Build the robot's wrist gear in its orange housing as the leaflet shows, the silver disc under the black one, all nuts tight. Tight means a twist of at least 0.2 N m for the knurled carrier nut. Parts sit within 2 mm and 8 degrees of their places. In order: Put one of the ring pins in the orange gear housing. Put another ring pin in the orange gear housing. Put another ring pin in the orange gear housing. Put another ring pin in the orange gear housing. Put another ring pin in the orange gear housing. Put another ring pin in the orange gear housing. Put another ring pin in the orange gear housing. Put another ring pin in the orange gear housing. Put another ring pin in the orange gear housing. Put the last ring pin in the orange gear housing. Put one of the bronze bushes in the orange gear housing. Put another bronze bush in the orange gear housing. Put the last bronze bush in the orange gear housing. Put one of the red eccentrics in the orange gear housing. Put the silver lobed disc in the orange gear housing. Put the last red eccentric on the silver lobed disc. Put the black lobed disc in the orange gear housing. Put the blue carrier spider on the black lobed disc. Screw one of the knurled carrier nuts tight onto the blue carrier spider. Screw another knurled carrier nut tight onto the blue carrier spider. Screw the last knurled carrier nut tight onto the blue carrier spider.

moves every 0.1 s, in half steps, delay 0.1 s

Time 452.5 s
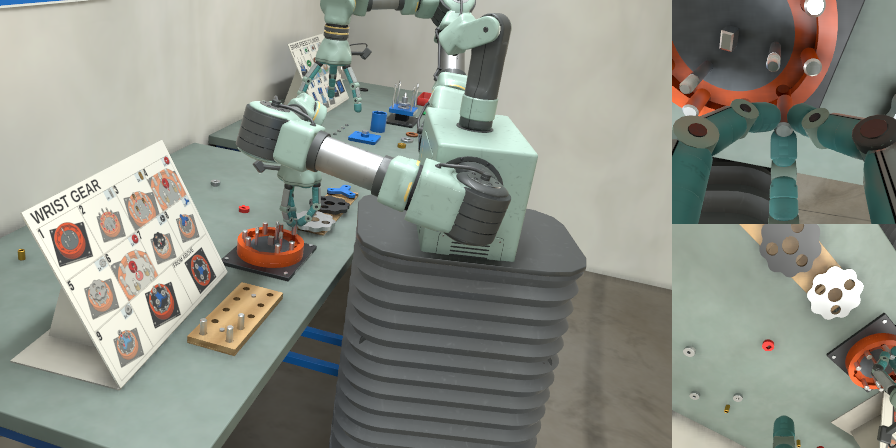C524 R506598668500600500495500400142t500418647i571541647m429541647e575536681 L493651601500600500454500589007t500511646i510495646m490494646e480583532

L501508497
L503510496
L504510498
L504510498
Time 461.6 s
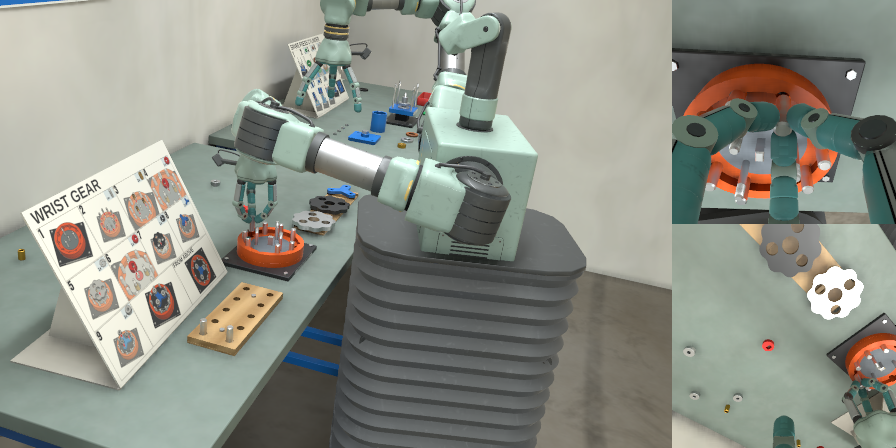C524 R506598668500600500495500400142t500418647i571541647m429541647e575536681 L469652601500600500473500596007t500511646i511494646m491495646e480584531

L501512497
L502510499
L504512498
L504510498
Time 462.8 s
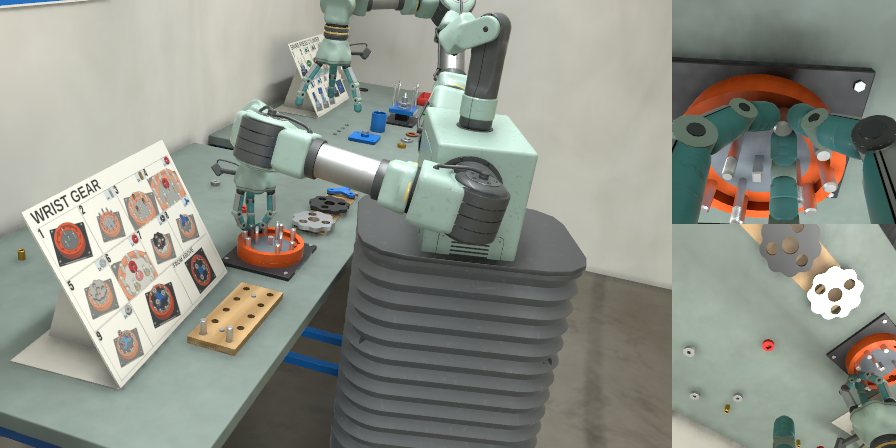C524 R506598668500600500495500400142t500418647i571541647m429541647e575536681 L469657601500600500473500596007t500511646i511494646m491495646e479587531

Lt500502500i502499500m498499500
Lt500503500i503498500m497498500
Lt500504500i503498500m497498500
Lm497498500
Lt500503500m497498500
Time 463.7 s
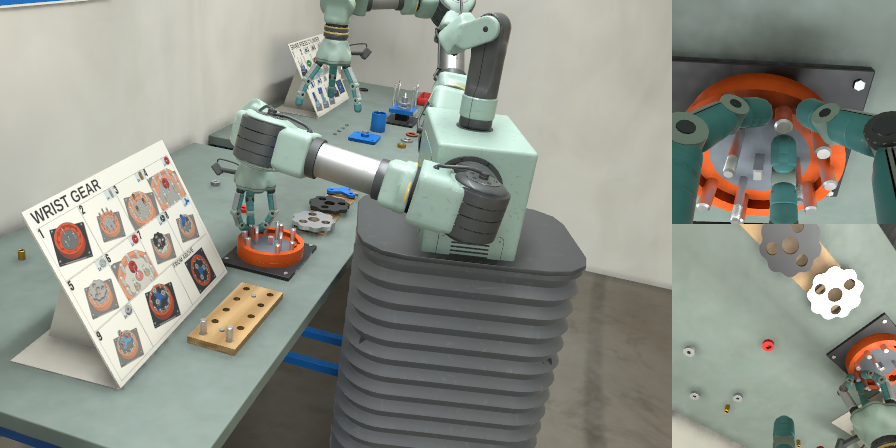C524 R506598668500600500495500400142t500418647i571541647m429541647e575536681 L469656601500600500473500596020t500518646i516491646m485491646e479586531

L500430450
L498448421500504500500
L495472395500504500500
L495494375499506498500
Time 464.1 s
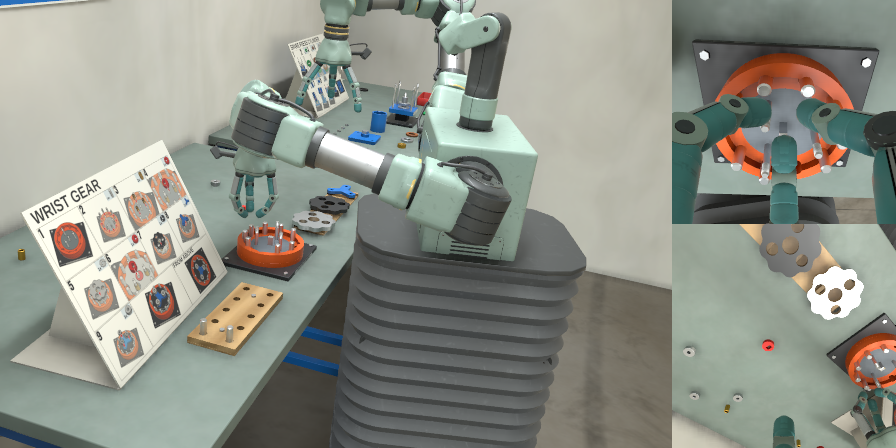C524 R506598668500600500495500400142t500418647i571541647m429541647e575536681 L469645594499600500474500597020t500518646i516491646m484491646e479578524

L492506365499506498500
L492510361499506498500
L492508361500506500500e507510368
L491504359500506500500
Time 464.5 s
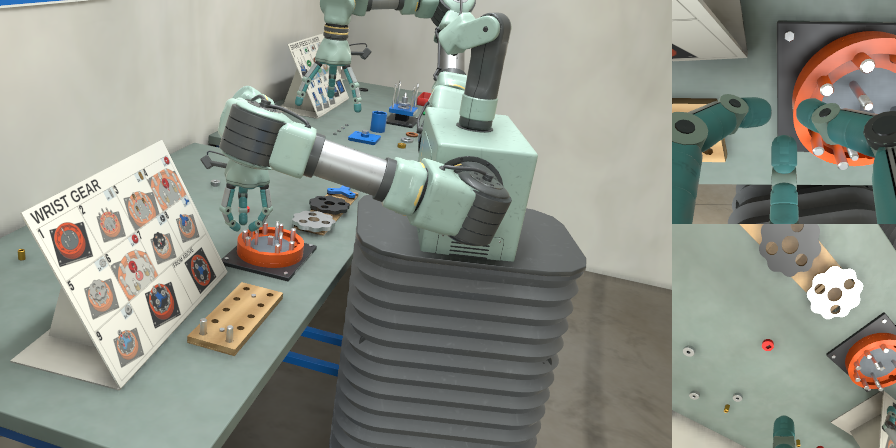C524 R506598668500600500495500400142t500418647i571541647m429541647e575536681 L467645572500600500478500598020t500518646i516491646m484491646e477577502

L491502359500508500500
L488498358499508498500
L486494359499508498500
L486488359497506499500
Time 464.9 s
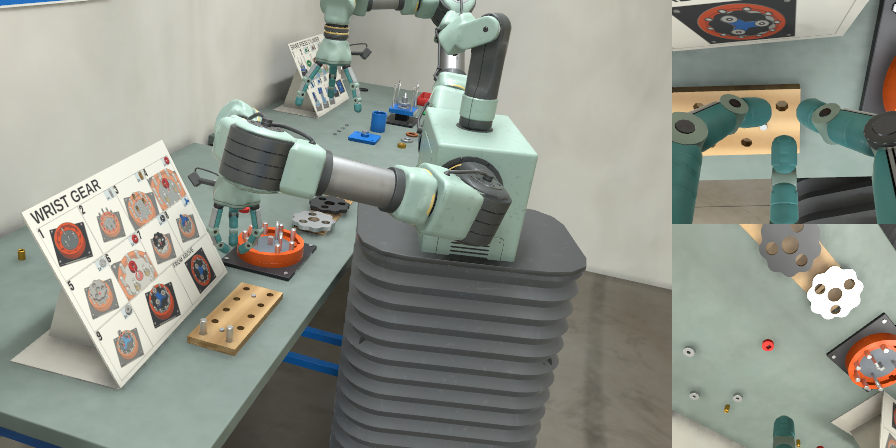C524 R506598668500600500495500400142t500418647i571541647m429541647e576536681 L465646548500600501482499598020t500518646i516491646m484491646e481578479

L485486362498506501500
L486486364498506501500
L487494373500506500500
L488512388500506500500
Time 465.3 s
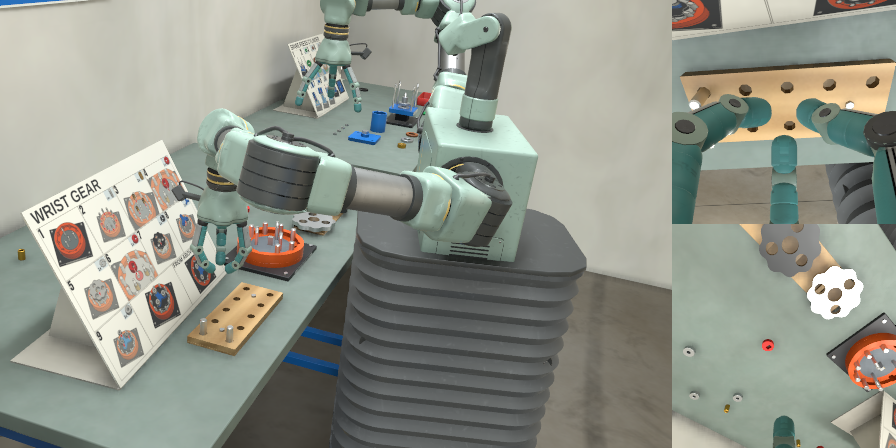C524 R506598668500600500495500400142t500418647i571541647m429541647e576536681 L462644524500600500486500599020t500518646i516491646m484491646e491576460

L489534410
L493560438
L496574463
L501572481
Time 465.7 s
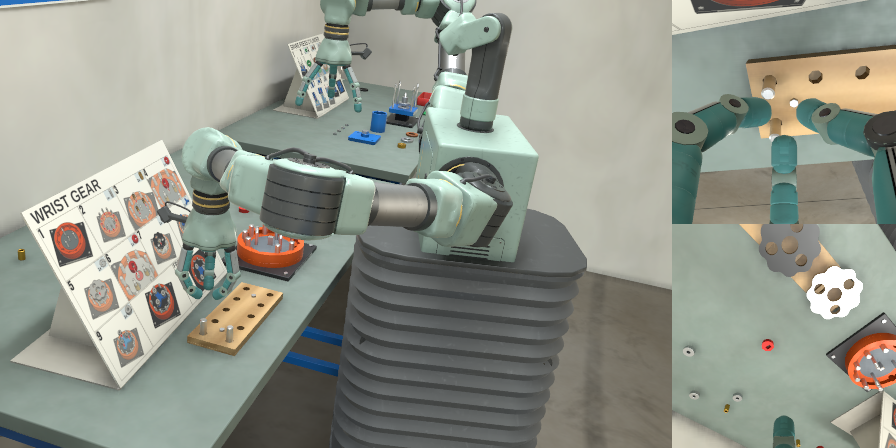C524 R506598668500600500495500400142t500418647i571541647m429541647e575536681 L460649507500600501489499599020t500518646i516491646m484491646e498580448

L501558493
L504534498
L502514499500502500500
hold
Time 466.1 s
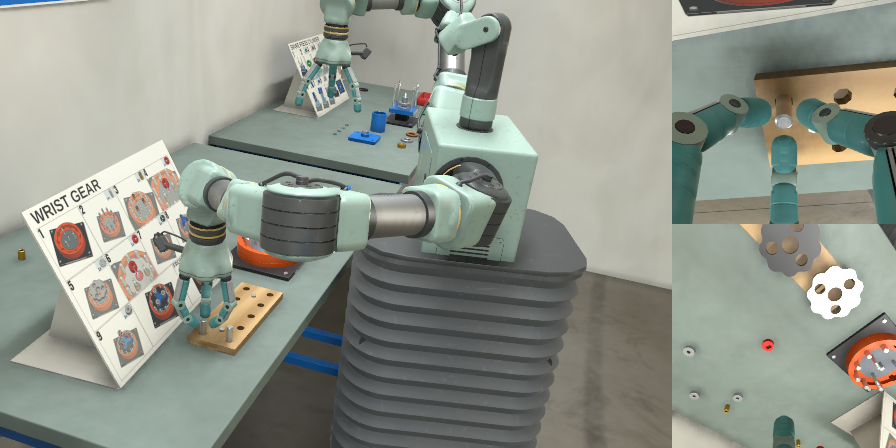C524 R506598668500600500495500400142t500418647i571541647m429541647e575536681 L460660504500600500488500599020t500518646i516491646m484491646e498586447

hold
hold
Lt500496500i496502500m504502500
hold
Lt500496500i496502500
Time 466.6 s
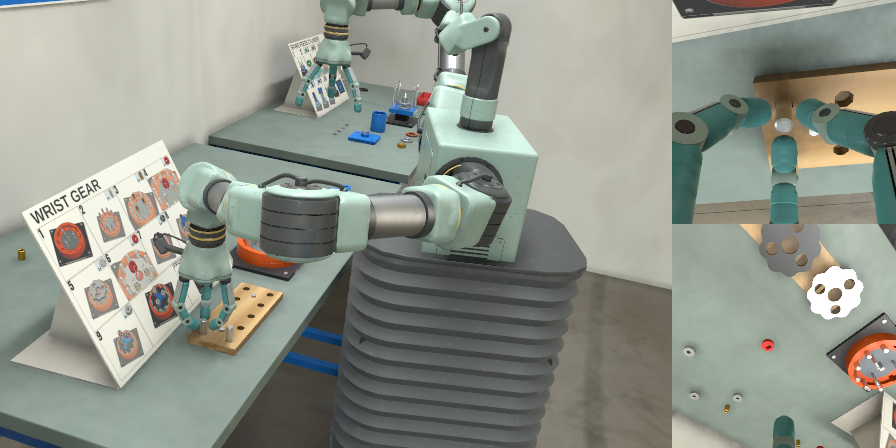C524 R506598668500600500495500400142t500418647i571541647m429541647e575536681 L460660504500600500489500599019t500517646i515491646m485491646e498586447

Lt500496500i496502500m504502500
Lt500496500i496502500m504502500
Lt500496500i496502500m504502500
Lt500498499i496502498m503502498
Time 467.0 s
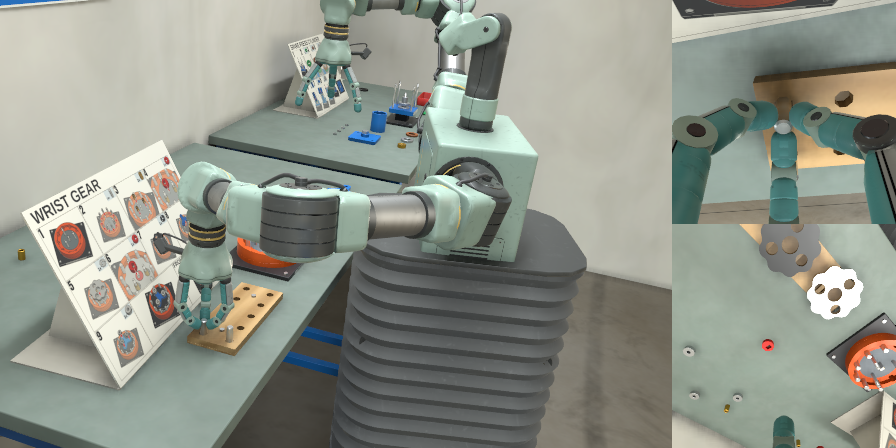C524 R506598668500600500495500400142t500418647i571541647m429541647e575536681 L460660504500600500489500599010t500513647i511493647m489494647e498586447

Lt500494496i491505494m508505494
Lt500489494i486508491m514508491
Lt500489494i486509491m514508491
L503492501
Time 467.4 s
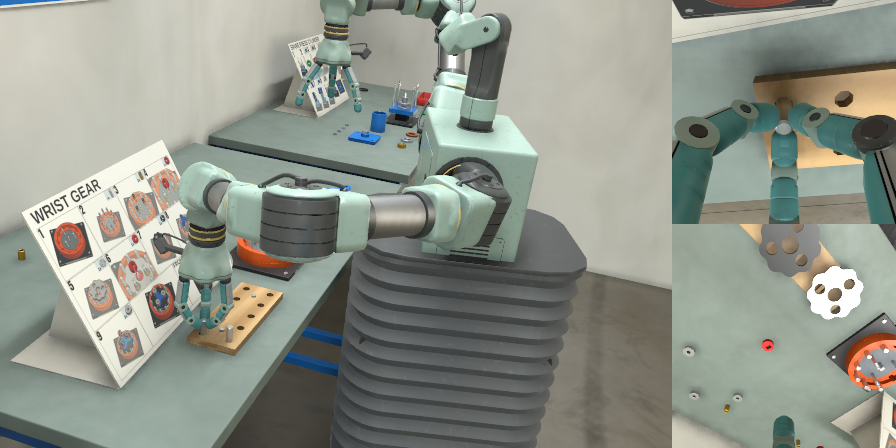C524 R506598668500600500495500400142t500418647i571541647m429541647e575536681 L459660504500600500489500599007t500512646i510494646m490495646e498586447

L504468503
L506442506m513507492
L510418518
L517412534500502500500
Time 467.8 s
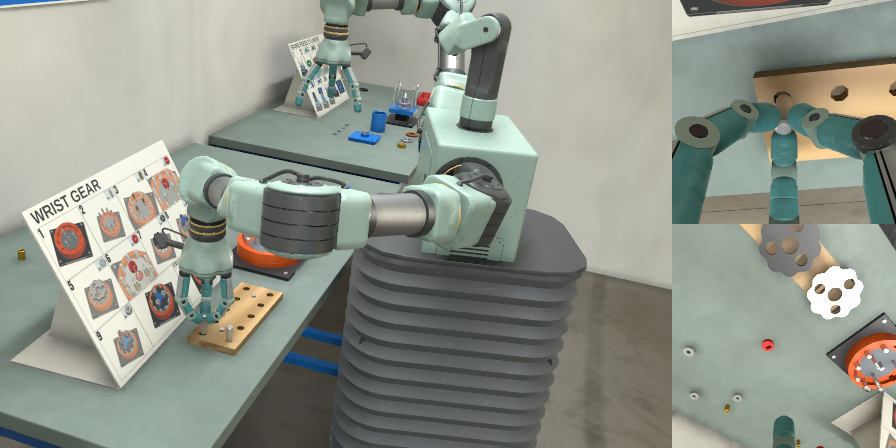C524 R506598668500600500495500400142t500418647i571541647m429541647e575536681 L460656505500600500489500599007t500511646i510494646m490495646e498584447

L525422557500506500500
L534442577500510500500
L543464598500512500500
L549480613500514500500
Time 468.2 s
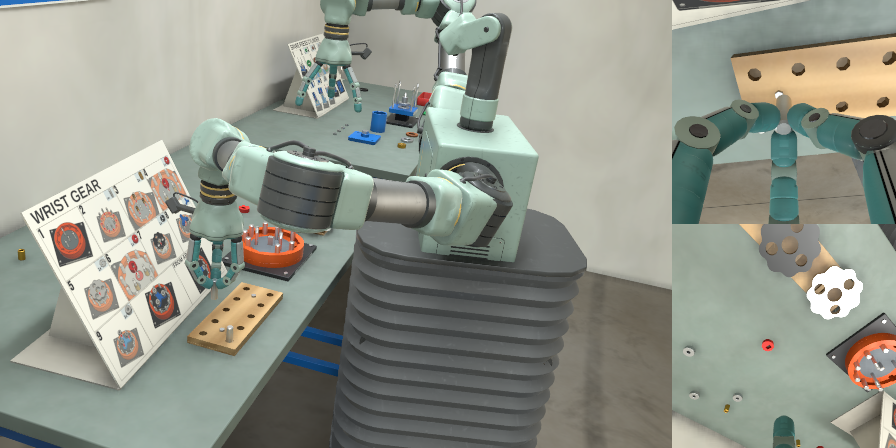C524 R506598668500600500495500400142t500418647i571541647m429541647e575536681 L463643513500600500492500600007t500511646i510494646m490494646e496576451

L553492621500516500500
L555498628500516500500
L555498629500516500500
L555498629500514500500
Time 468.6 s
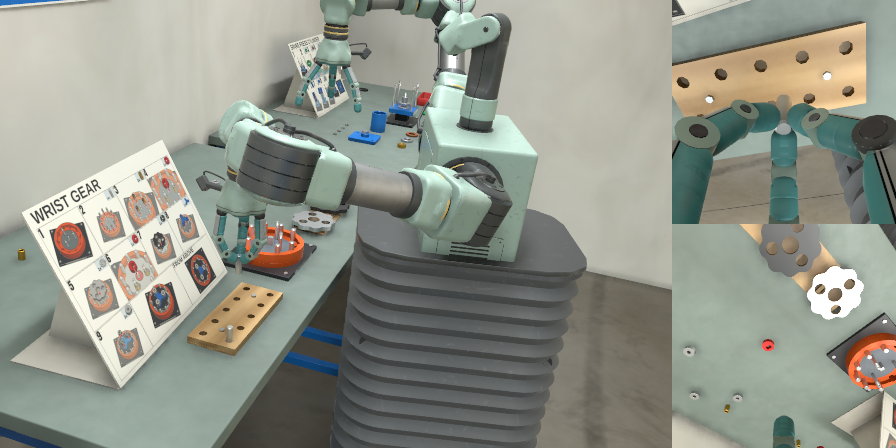C524 R506598668500600500495500400142t500418647i571541647m429541647e575536681 L471641534500600500501500600007t500511646i510494646m490494646e488574466

L556498627502516499500
L556498627502516499500
L556498627502516499500
L556498627500516500500
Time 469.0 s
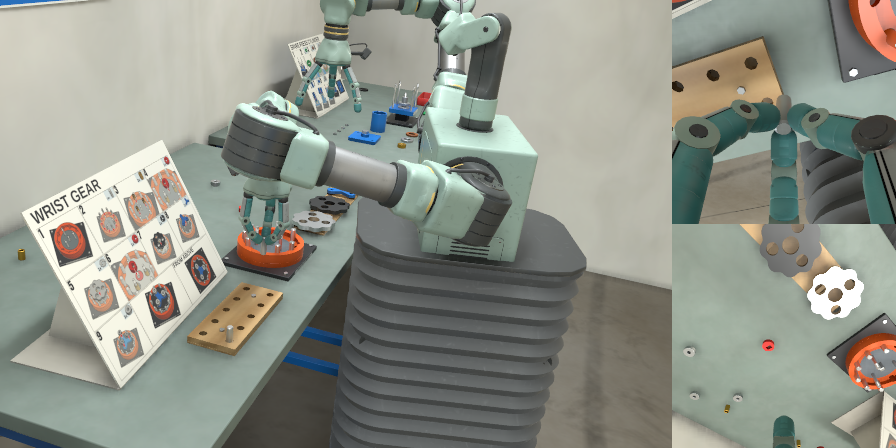C524 R506598668500600500495500400142t500418647i571541647m429541647e575536681 L481641556500600500511500599007t500511646i510494646m490494646e480573487

L555500628502516499500
L554504623503516501500
L549518613503512501500
L541530591501510502500
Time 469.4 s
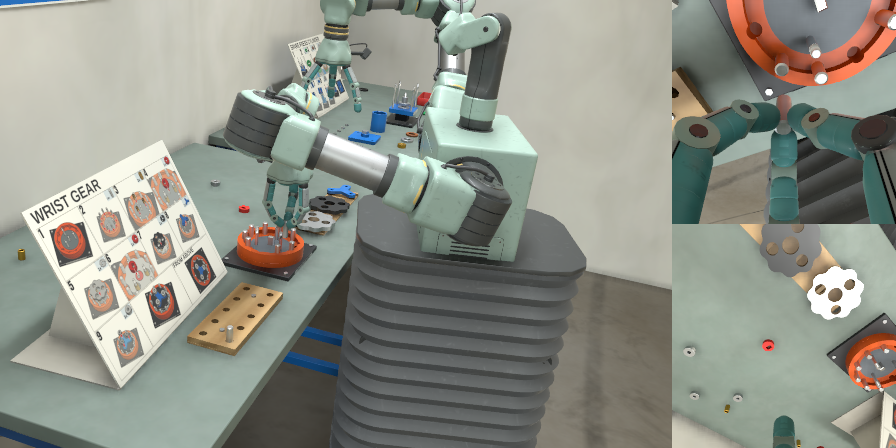C524 R506598668500600500495500400142t500418647i571541647m429541647e575536681 L490642579500600499520500598007t500511646i510494646m490494646e478573510

L528542560
L517544532
L507532512502502499500
hold
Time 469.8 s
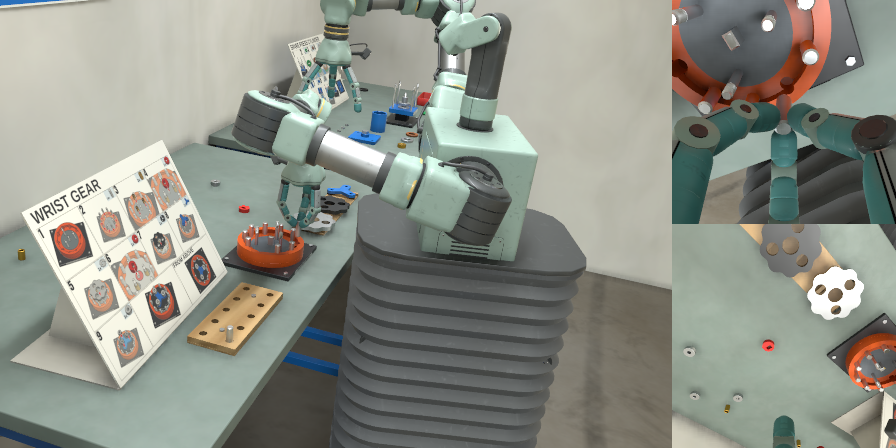C524 R506598668500600500495500400142t500418647i571541647m429541647e575536681 L495648592500600499524501597007t500511646i510494646m490494646e479578525

L502502499
hold
hold
L503498496
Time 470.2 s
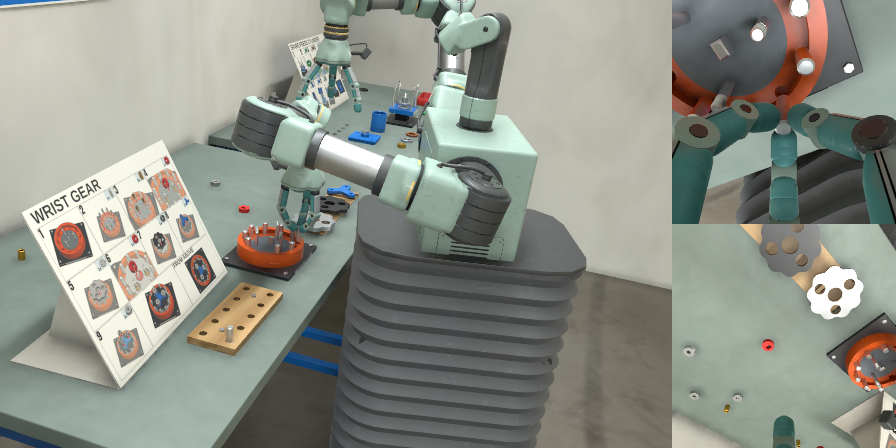C524 R506598668500600500495500400142t500418647i571541647m429541647e575536681 L495650593500600500525500597007t500511646i510494646m490494646e479579525

L503502496
L500506496
L500508496
L501508497
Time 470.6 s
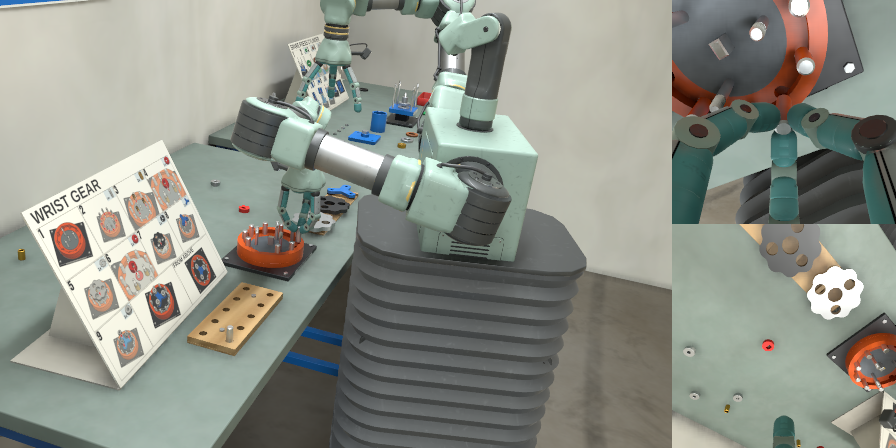C524 R506598668500600500495500400142t500418647i571541647m429541647e575536681 L496651592500600500525500597007t500511646i510494646m490494646e479580525

L501510497
L504510498
L504510498
L504510498
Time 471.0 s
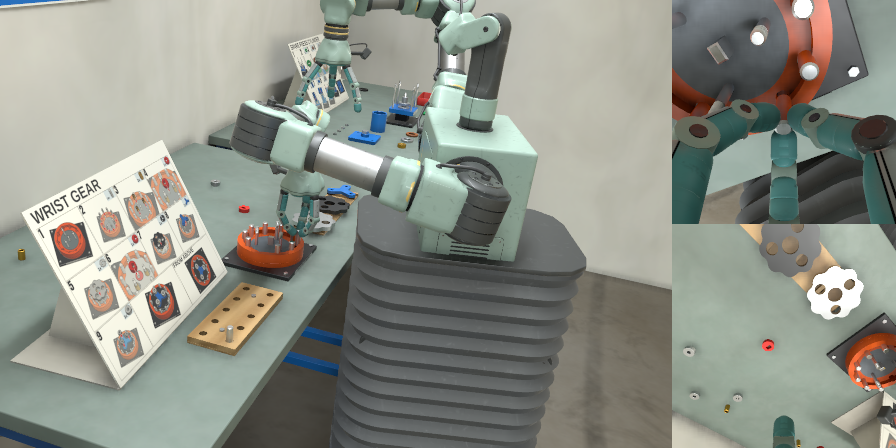C524 R506598668500600500495500400142t500418647i571541647m429541647e575536681 L495653592500600500525500597007t500511646i510494646m490494646e478581525

L501510497
L501510497
L502510499
L504508498t500489494i487510491m512507493
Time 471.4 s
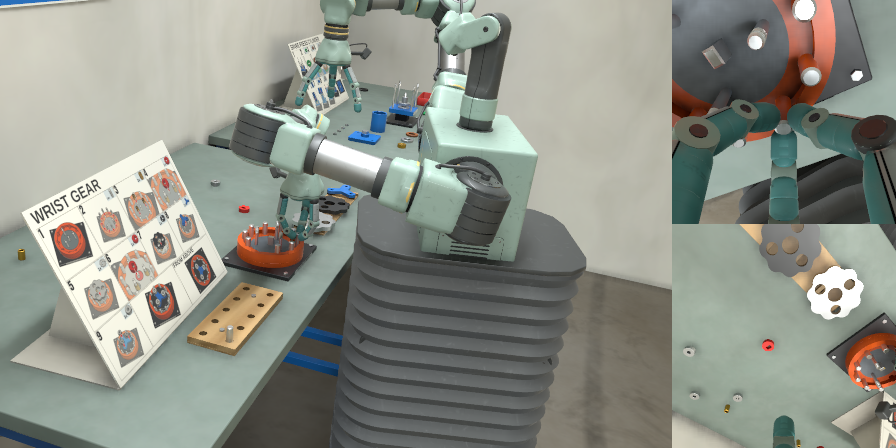C524 R506598668500600500495500400142t500418647i571541647m429541647e575536681 L495655592500600500525500597007t500511646i510494646m490494646e478583525

L504504498501500502500
hold
hold
Lt500490495i487509492
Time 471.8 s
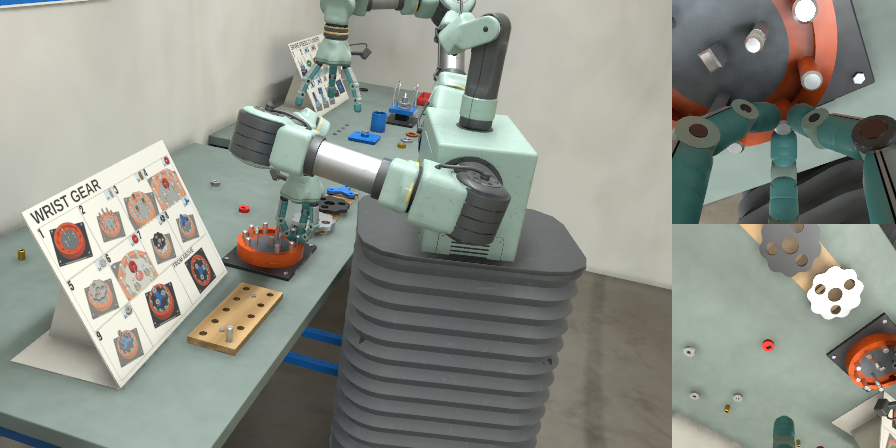C524 R506598668500600500495500400142t500418647i571541647m429541647e575536681 L495657592500600500525500597007t500511646i510494646m490494646e478583526

Lt500495497i494504496m506504497
L501500497t500501500i501500500m499500500
Lt500502500i501499500m499499500
Lt500503500i502499500m497499500
Lt500503500i503498500m497498500
L502498499t500503500m497498500
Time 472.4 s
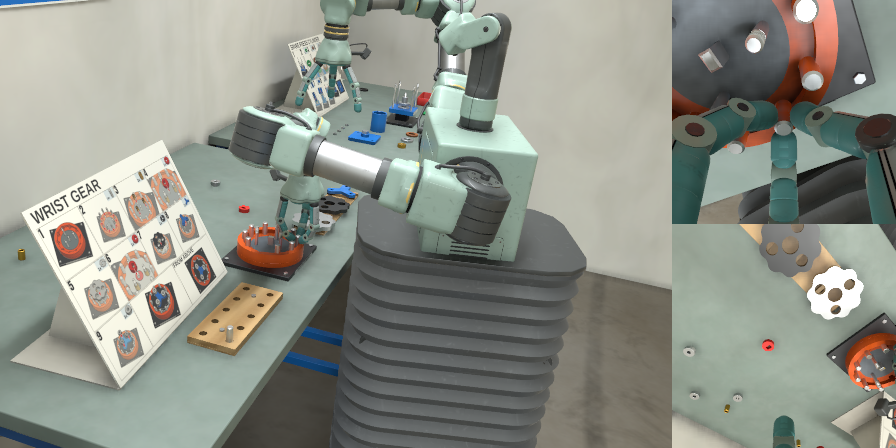C524 R506598668500600500495500400142t500418647i571541647m429541647e575536681 L495657592500600500525500597011t500514646i512493646m489493646e478584525

Li503498500m497498500
Lt500502500
L503482496
L500460491m499499501
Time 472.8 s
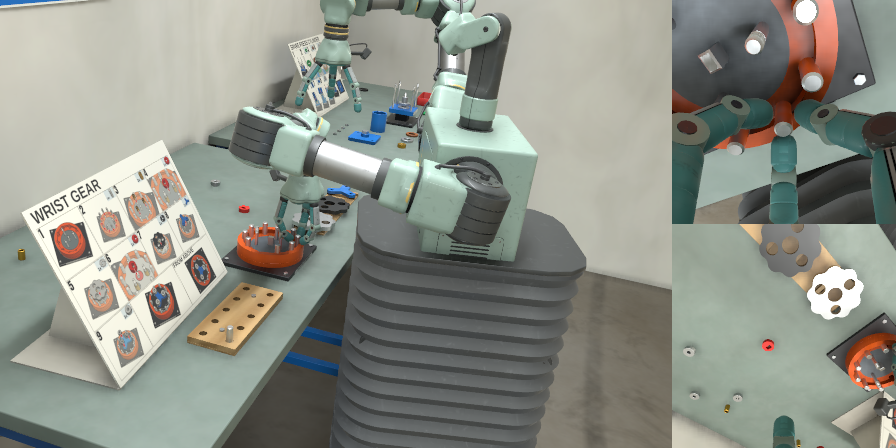C524 R506598668500600500495500400142t500418647i571541647m429541647e575536681 L495657592500600500525500597018t500517646i515491646m485491646e478584526

L496442477t500501501
L492438456
L484448429500498500500
L476462403
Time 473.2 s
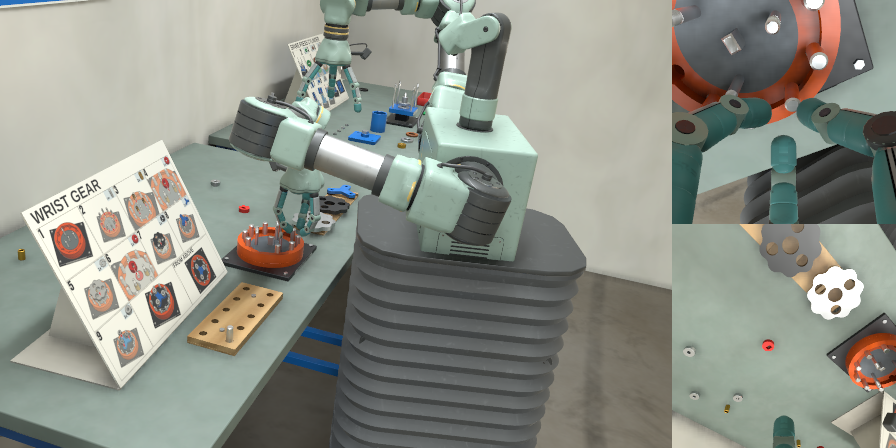C524 R506598668500600500495500400142t500418647i571541647m429541647e575536681 L495649589500600500525500597021t500518647i516491646m484491647e478578522

L473476385
L470488375499498498500
L469494373
L469498373
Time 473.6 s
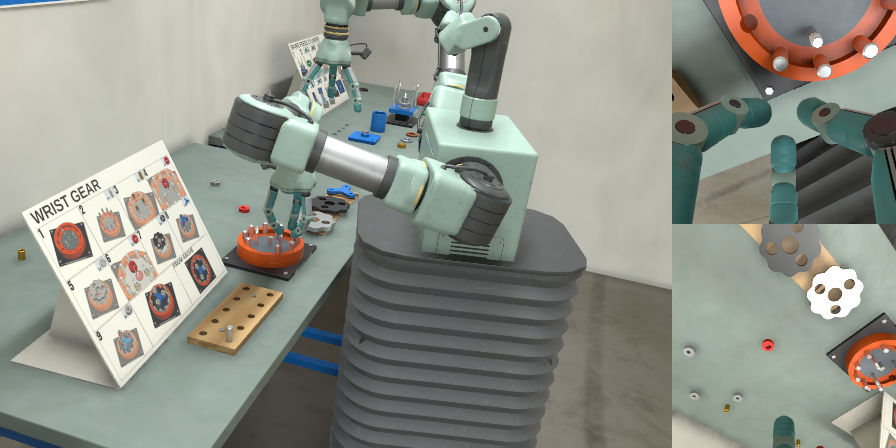C524 R506598668500600500495500400142t500418647i571541647m429541647e575536681 L490644572500600501524499597021t500518647i516491646m484491647e478574503

L471498372498498501500
L471498372
L468498372
L468498372500498500500
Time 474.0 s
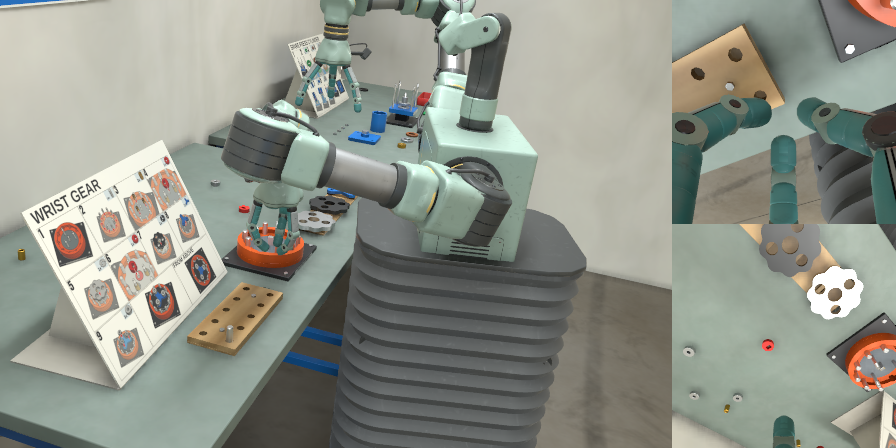C524 R506598668500600500495500400142t500418647i571541647m429541647e575536681 L484644550500600500523500597021t500518647i516491646m484490647e482574480

L468498372
L469498373500496500500
L469500373
L469504378
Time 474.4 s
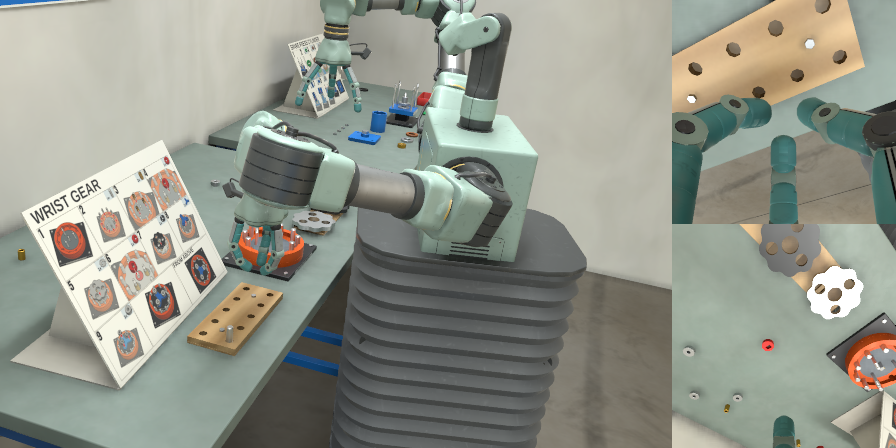C524 R506598668500600500495500400142t500418647i571541647m429541647e575536681 L478644528500600501522499598021t500518647i516491646m484490647e492574459

L472516387498498501500
L476530403
L483548425
L487562448
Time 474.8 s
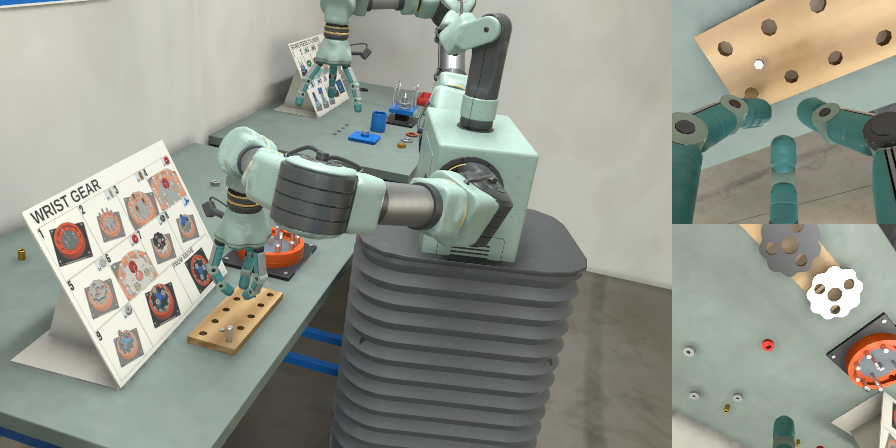C524 R506598668500600500495500400142t500418647i571541647m429541647e575536681 L473647508500600500520500598021t500518647i516491646m484490647e502577444

L494566469
L498558485
L502540495
L502520499
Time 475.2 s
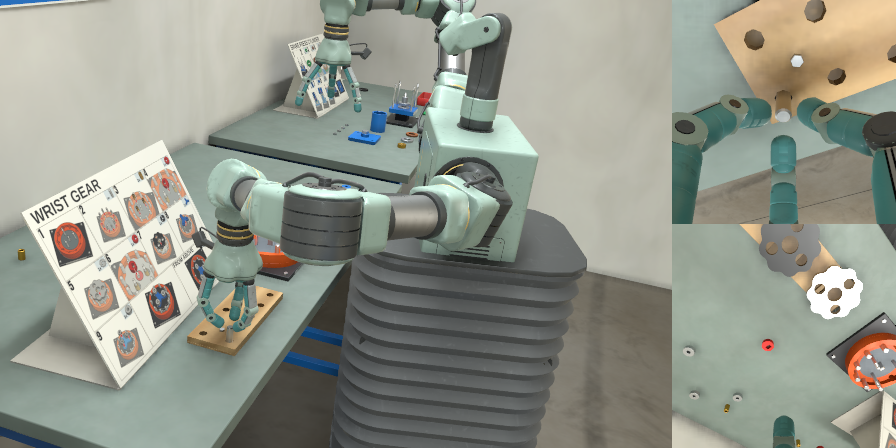C524 R506598668500600500495500400142t500418647i571541647m429541647e575536681 L471658501500600500520500598021t500518647i516491646m484490647e504584440

L502506499500500500500
hold
hold
Lt500498500m501501500
Lt500494500i496502501m504503500
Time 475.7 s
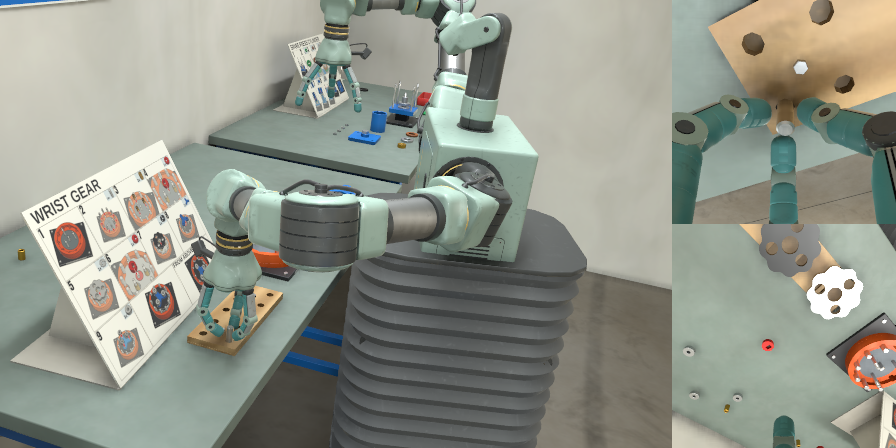C524 R506598668500600500495500400142t500418647i571541647m429541647e575536681 L471661500500600500520500598021t500518647i516491646m484490647e504585440

Lm504503500
Lt500494500i496502500m505503500
Lt500494500i495503500m505503500
Lt500494500i495503500m505503500
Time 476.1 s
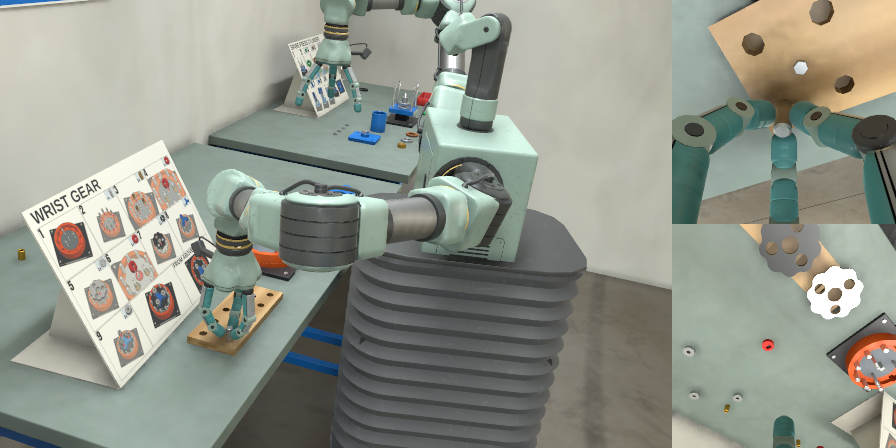C524 R506598668500600500495500400142t500418647i571541647m429541647e575536681 L471661500500600500520500598011t500512647i512493647m488493647e504585440

Lt500497498i496503498m504502498
Lt500493495i490506493m510506493
Lt500488492i485509489m515509489
L501482502i484508490m515509490
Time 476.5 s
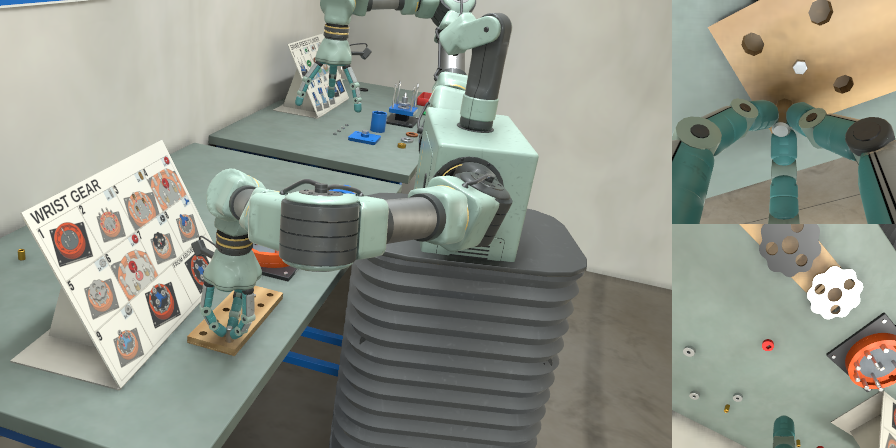C524 R506598668500600500495500400142t500418647i571541647m429541647e575536681 L471661501500600500520500598008t500511647i511494647m490494647e504585440

L504456507i485508491m515508491
L505436525
L506430547
L507440578
